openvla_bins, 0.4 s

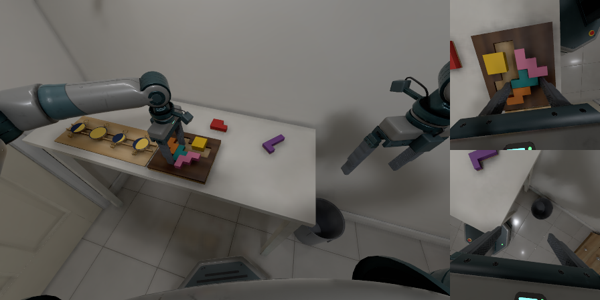R 396 46 496, 0 62 79, 100 -8 6, 128. L -178 5 673, 0 61 79, -29 76 -59, 81. Camera 568, 0 -61 -79

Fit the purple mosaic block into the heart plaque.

128 128 128 128 128 128 255 128 116 112 128 128 128 162
